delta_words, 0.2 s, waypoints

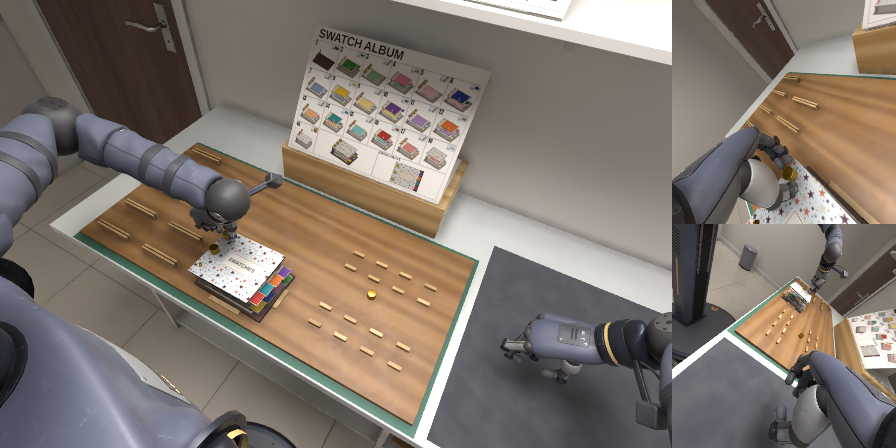R 349 633 233, 0 100 0, -88 0 48, 17, tips 17 24 107, 17 69 107, 6 43 74, -10 40 66, -21 39 60. L -221 654 533, 0 100 0, 64 0 -77, 24, tips 15 -27 125, 23 -66 125, 7 -66 125, -10 -40 66, -21 -39 60. Base. Camera 748, 3 76 65, 100 -3 0

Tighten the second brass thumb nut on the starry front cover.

R right 0 open 1t500499500i500500500m500500499r500500499l500500499 L right 0 tipaway 0 close 1t500498500i500500500m500500500r500500500l500500499 B500500500
